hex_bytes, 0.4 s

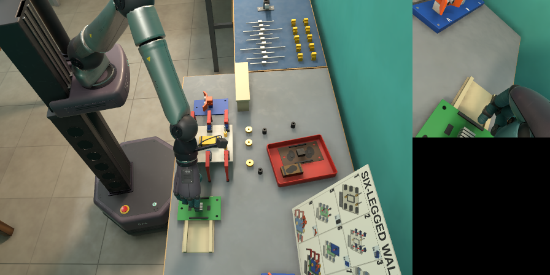R -131 902 416, 0 100 1, -3 1 -100, 24, tips 15 19 124, 15 74 126, 6 43 74, -10 40 66, -21 39 59. Base. Camera 972, -9 81 58, 99 12 0

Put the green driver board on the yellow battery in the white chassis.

7ED81982C800800800BD9800800800800800800800800800800800800800800800800800800
